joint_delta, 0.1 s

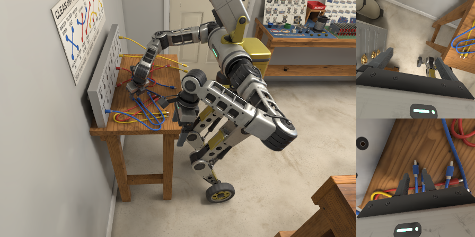R joints 78 14 -91 84 58 -99 124, 500 -79 826, 24 -34 -91, -81 -59 0, 34. L joints 116 91 -93 124 -83 100 -146, 337 380 1011, 20 0 -98, 0 -100 0, 110. Torso joints 355. Base. Camera 442 920 1590, -14 -71 -69, -99 15 4

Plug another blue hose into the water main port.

R499497501498501497506490
